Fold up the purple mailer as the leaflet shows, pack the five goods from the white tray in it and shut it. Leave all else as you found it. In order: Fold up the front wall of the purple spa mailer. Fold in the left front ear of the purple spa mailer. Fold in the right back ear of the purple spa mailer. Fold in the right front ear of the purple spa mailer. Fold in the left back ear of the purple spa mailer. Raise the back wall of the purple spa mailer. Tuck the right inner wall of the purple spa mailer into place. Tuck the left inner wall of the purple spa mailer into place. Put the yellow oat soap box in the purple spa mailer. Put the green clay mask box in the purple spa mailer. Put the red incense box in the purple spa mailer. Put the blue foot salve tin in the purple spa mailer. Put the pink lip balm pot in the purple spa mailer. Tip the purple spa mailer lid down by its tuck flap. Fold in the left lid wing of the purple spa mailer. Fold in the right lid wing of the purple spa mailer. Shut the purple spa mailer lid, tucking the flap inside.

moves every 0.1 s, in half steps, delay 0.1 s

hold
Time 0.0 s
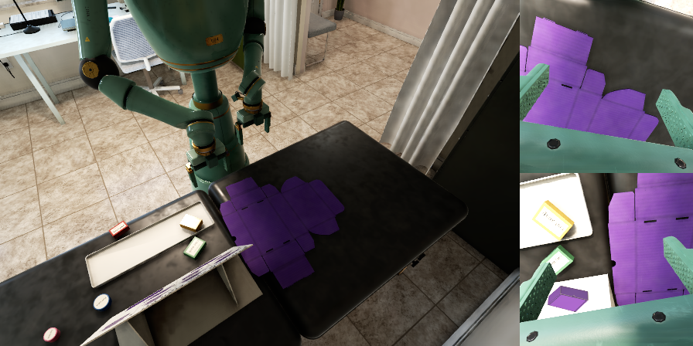C548 R456677403500600500582500558110e393590420 L490676453500600499582501558110e491604524

Le510500500
Le526500498
Le533500499
hold
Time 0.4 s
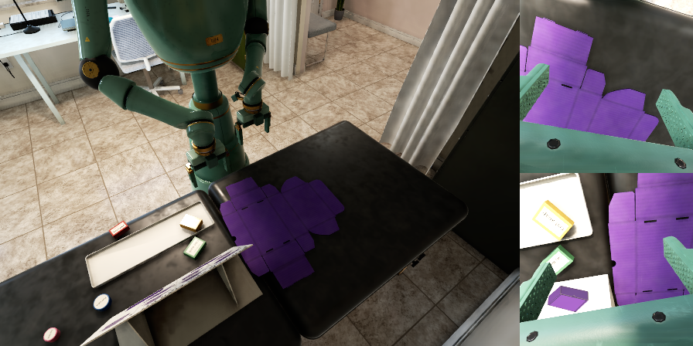C548 R456677403500600500582500558110e393590420 L490676453500600499582500558110e494604524

hold
hold
hold
B498504500
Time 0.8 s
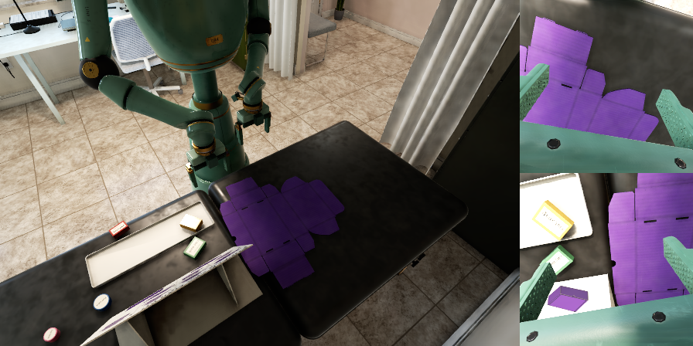C548 R456677403500600500582500558110e393590420 L490676453500600499582500558110e496604524

B495511499
L503498503 B493519498
L503498505 B490525497
B487531497
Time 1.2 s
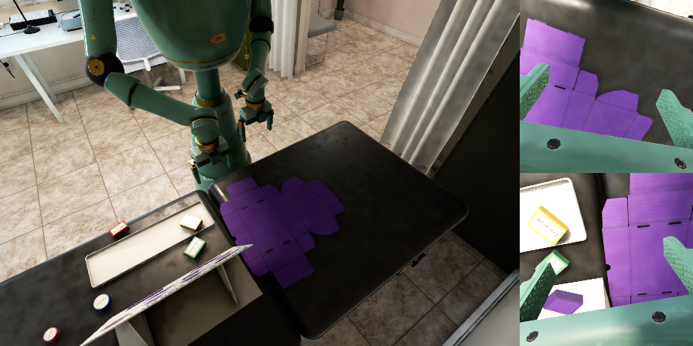C548 R459677408500600500582499557110e395590424 L493676458500600499582500557110e499604528

R500498502 B486535497
B484538496
B483540496
B483542496
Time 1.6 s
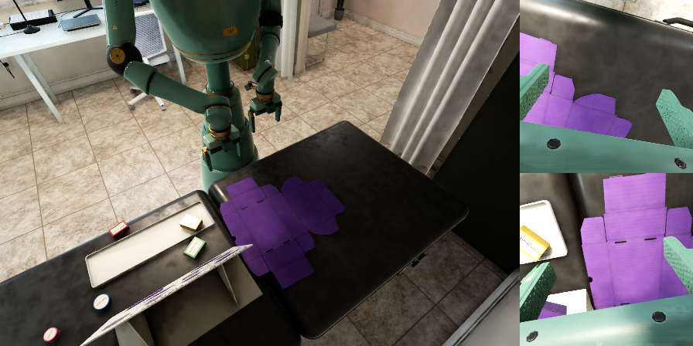C548 R467677423500600500583500556110e403590439 L502676472500600499583500556110e508604541

B484541496
B485537496
B486534496
B488530497
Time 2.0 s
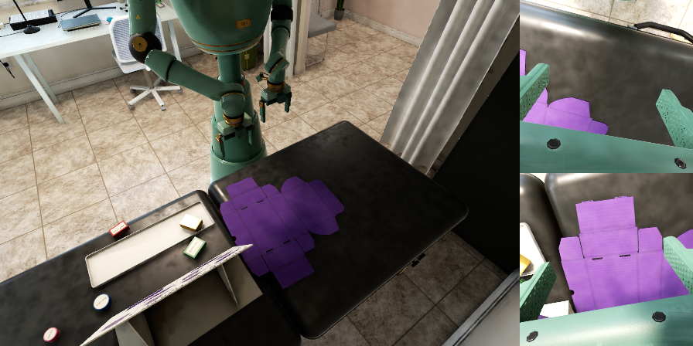C548 R477677439500600500583500555110e413590455 L512676488500600499583501555110e519604556

B490523498
B493517498
B497509499
hold
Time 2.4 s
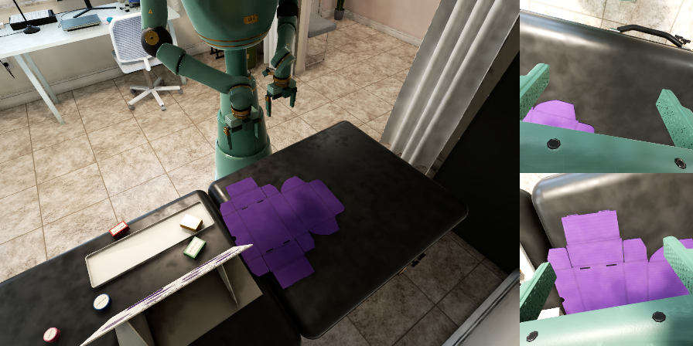C548 R482676447500600500584500555110e418590465 L518676496500600499584501555110e526604565

hold
hold
hold
hold
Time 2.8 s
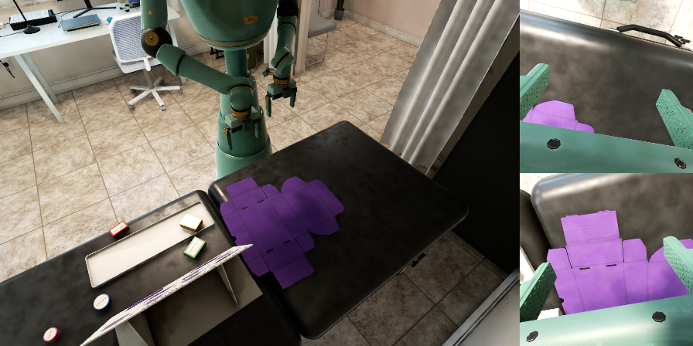C548 R482677447500600500584500555110e419590466 L517676495500600499584500555110e526604566

hold
hold
R500498500 L500498500
Re495506497 Le498508502
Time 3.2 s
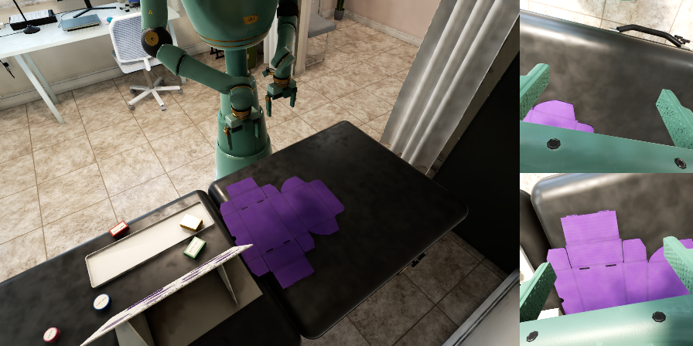C548 R482677447500600500584500555110e419590466 L518676495500600499584500555110e526604566

Re491514494 Le497518505
Re488520492 L498498500e493528508
Re486524491 Le491534506
Re485526489 Le491536504
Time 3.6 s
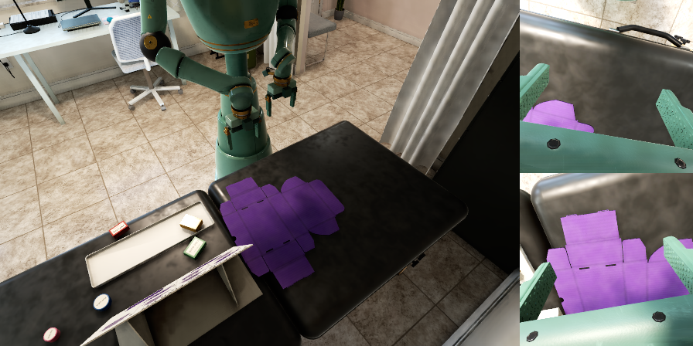C548 R482677447500600500584500555110e417593465 L517676496500600499584501555110e525608567

Re487528488 Le491536504
Re490526490 L500500500e488536503
Re490524492 Le488530501
R500500500e494518493 L500502500e492524500
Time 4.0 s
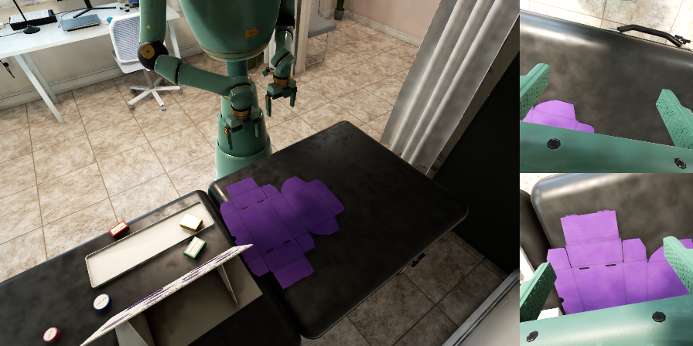C548 R482676447500600500584500555110e414599462 L518676496500600499584501555110e523616568

Re497512495 Le496516499
hold
hold
hold
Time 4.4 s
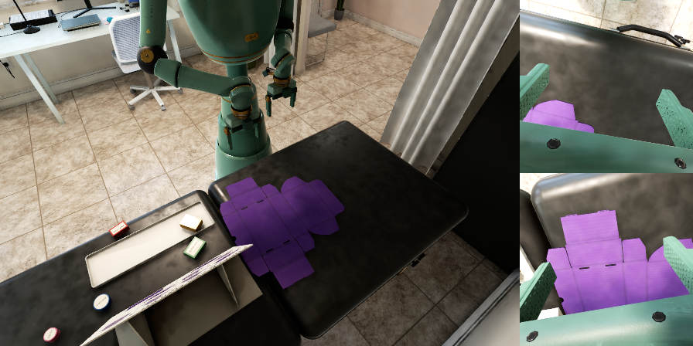C548 R482676447500600500584500555110e413602461 L518676496500600499584501555110e522619568

hold
hold
L500500500e536500496
Le572496491
L504500499e586492484
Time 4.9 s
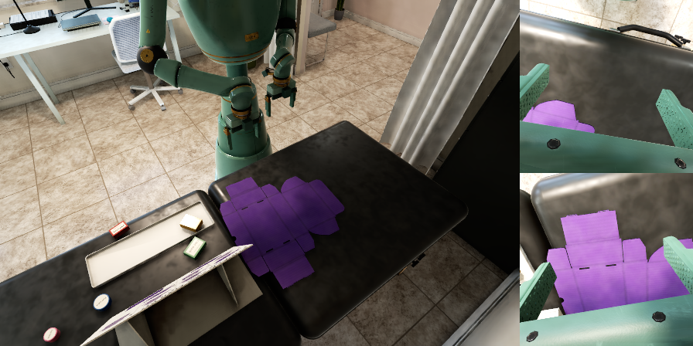C548 R482677447500600500584500555110e413602461 L517676495500600499584500555110e525619568

Le587486477
Le584478472
Le581472466
L502498502e576468461
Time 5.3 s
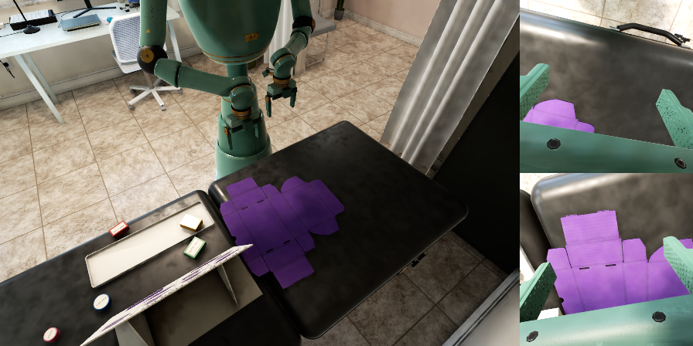C548 R482676447500600500584500555110e413602461 L517676495500600499584500554110e543616563

Le571462458
L502498500e564458454
L502500500500498500500e557454449
Le540460459
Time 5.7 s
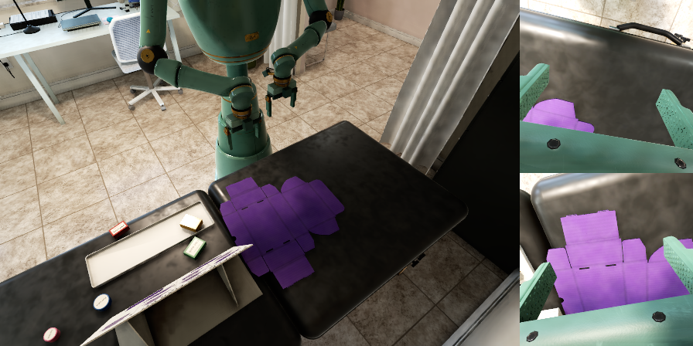C548 R482677447500600500584500555110e413602461 L517676495500600499584500554110e559608554

L502498500
hold
hold
hold
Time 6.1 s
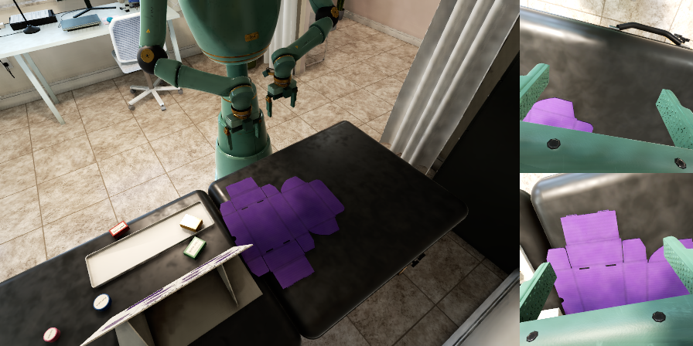C548 R482677447500600500584500555110e413602461 L518676495500600499584500555110e564603549

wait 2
Re497504497 Le505504497
L500498502
Re495512495 Le508512498
R500498500e492518493 Le508518498
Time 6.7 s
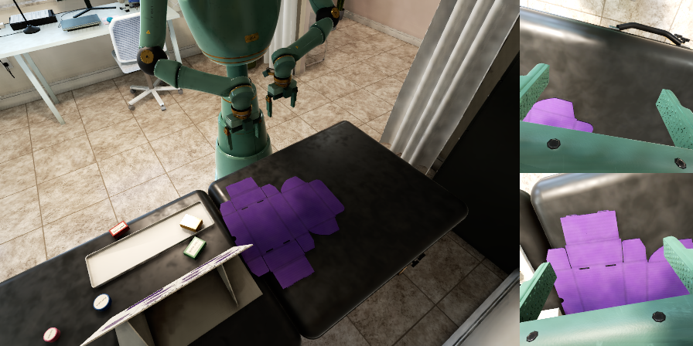C548 R482677447500600500584500555110e413602461 L518676496500600499584500555110e565604549

Re492522491 L498498500e509522496
Re494520489 Le511522494
R500498500e493522487 Le511524494
Re493524487 Le513526493
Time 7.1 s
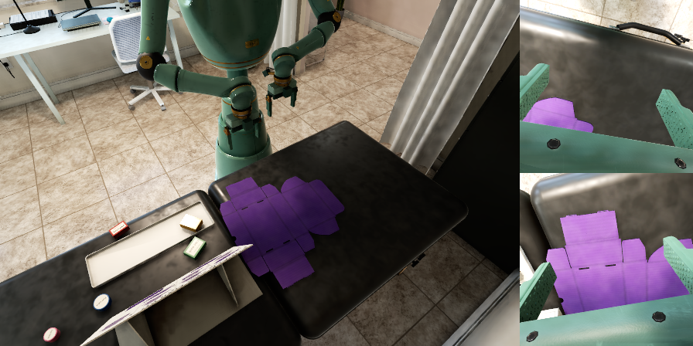C548 R482677447500600500584500555110e412607459 L518676496500600499584501555110e567608548

Re493528487 Le514528491
Re495530485 Le514530489
R500498500e494528483 Le514530487
Re496528482 Le513528485
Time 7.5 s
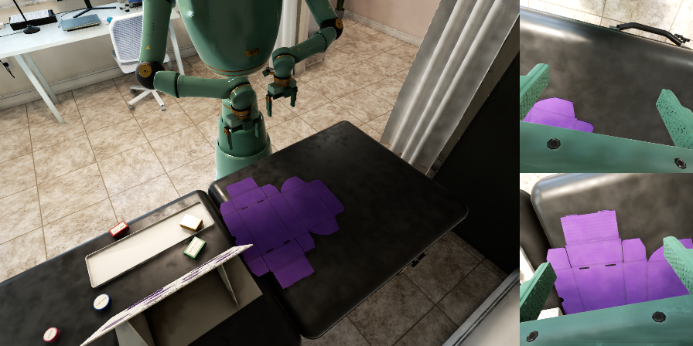C548 R482676447500600500584500555110e410613456 L518676496500600499584501555110e570614546

Re497528484 Le513528485
Re498526482 L498500498e513528483
Re500526482 Le512526481
Re500526482 Le514524481
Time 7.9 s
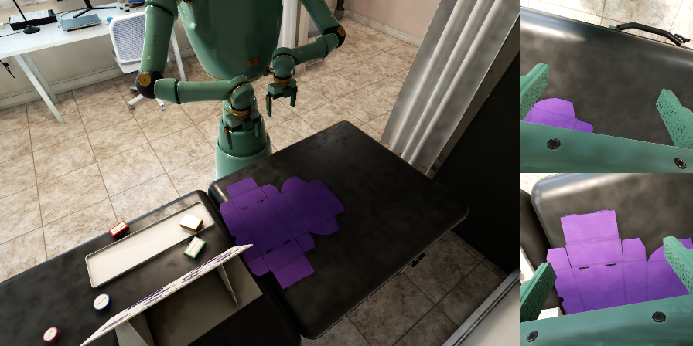C548 R482676447501600500584500555110e409619452 L518676496500600499584501555110e573621543

Re500524480 Le514524481
Re502524479 Le514522479
R500502500e502524479 Le513520477
Re502520481 Le512518479
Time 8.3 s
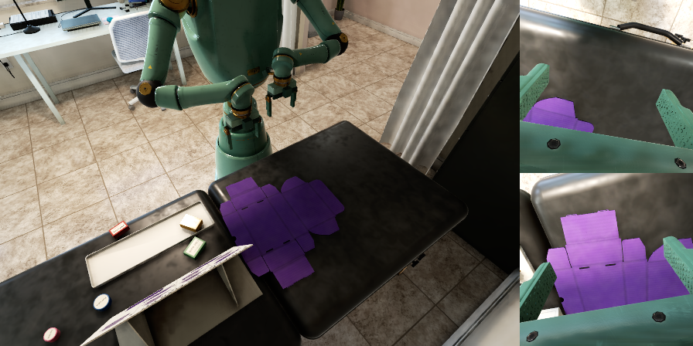C548 R482676447501600500584500555110e409624448 L517676496500600499584501555110e576626539

Re503516485 Le510514481
Re501512487 Le507510484
Re502510489 Le506508489
L500502500
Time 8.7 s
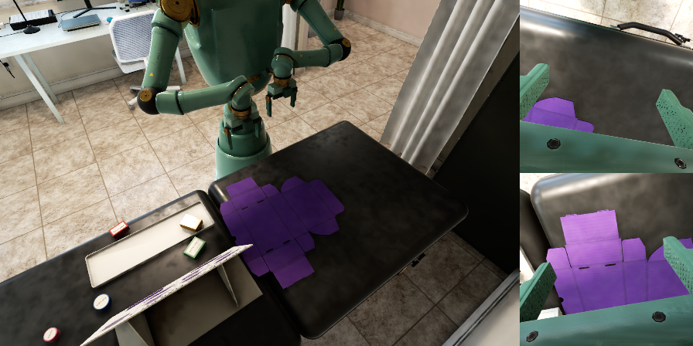C548 R482676447500600500584500555110e409628444 L518676496500600499584501555110e578629535

R500502502e501504496 Le503504493
hold
hold
hold
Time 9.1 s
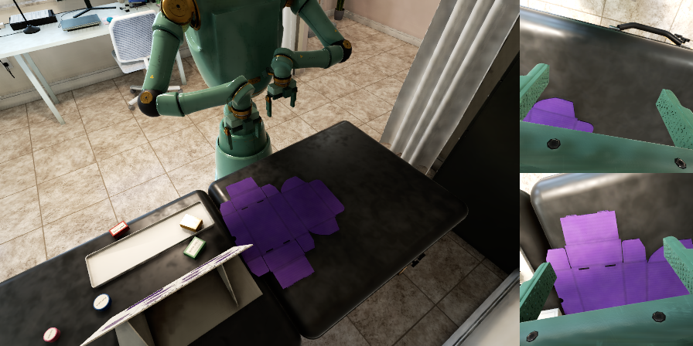C548 R482677447500600500584500555110e410629443 L518676496500600499584500555110e579630533

hold
hold
Le508484490
Le516464480
Le517454476
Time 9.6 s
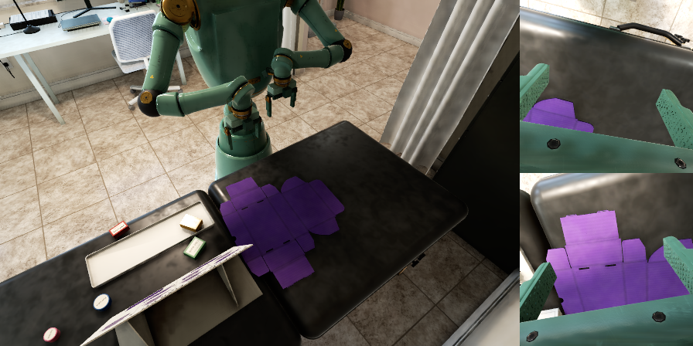C548 R482677447500600500584500555110e410629443 L518676496500600499584500555110e580629533

L500498500e515454474
Le510466481
hold
hold
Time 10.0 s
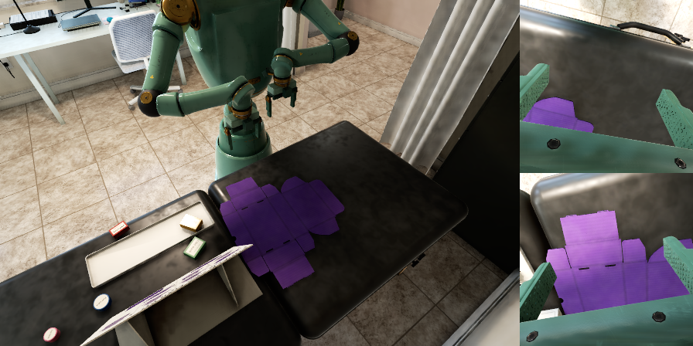C548 R482677447500600500584500555110e410629443 L518676496500600499584500555110e583620527

hold
R498498500 L500498500
Re500506492 Le505502493
R500498500e503512485 L498498500e507508486
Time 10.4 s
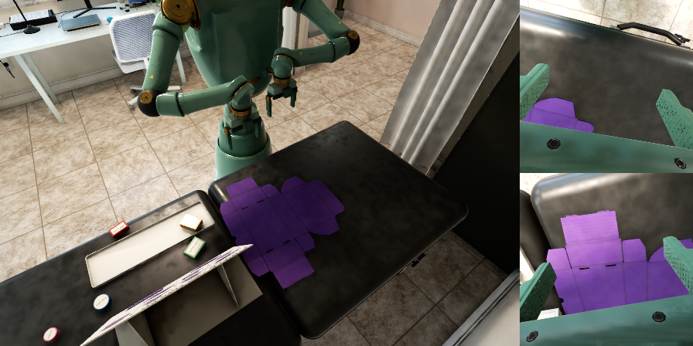C548 R482676447500600500584500555110e410629443 L518676495500600499584500555110e583619527

Re504514481 Le508510482
Re504512481 Le508508482
R500500502e503510485 L500500500e507508486
Re502508491 L500502500e504506491
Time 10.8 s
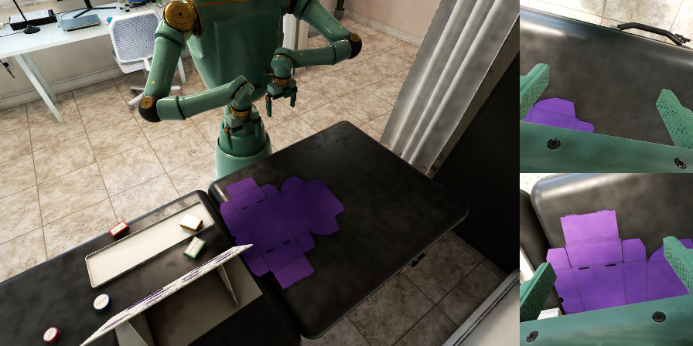C548 R482677447500600500584500555110e410632439 L518676495500600499584500555110e585621524

hold
hold
L498498500
Le503486493
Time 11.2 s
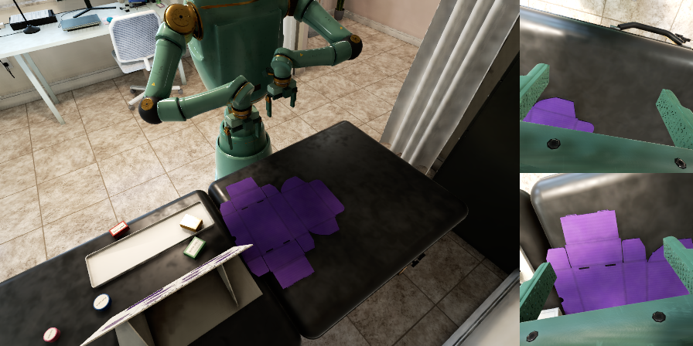C548 R482676447500600500584500555110e411633438 L518676495500600499584500555110e585622523

Le508468488
Le506456482
Le506452482
hold
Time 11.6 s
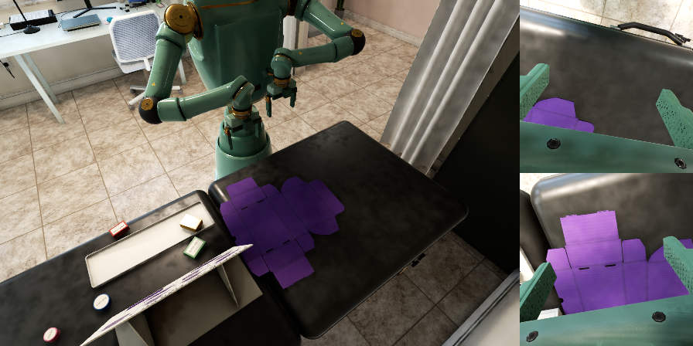C548 R482677447500600500584500555110e411633438 L518676495501600499584500555110e586616520

hold
hold
hold
hold
Re499502494 Le503498495
